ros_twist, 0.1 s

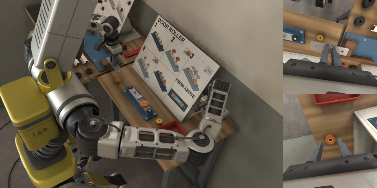R 531 -258 55, -1 0 -100, 3 100 0, 47. L 372 244 97, 0 0 -100, 4 100 0, 11. Base. Camera -83 -646 970, 38 55 -74, 83 -56 1

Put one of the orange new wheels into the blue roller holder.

right_twist: {linear: {x: 0.015, y: -0.001, z: -0.019}, angular: {x: 0.00, y: 0.00, z: 0.00}}
right_gripper: {position: 0.047}
left_twist: {linear: {x: 0.000, y: 0.000, z: 0.000}, angular: {x: 0.00, y: 0.00, z: 0.00}}
left_gripper: {position: 0.000}
cmd_vel: {linear: {x: 0.000, y: 0.000}, angular: {z: 0.00}}
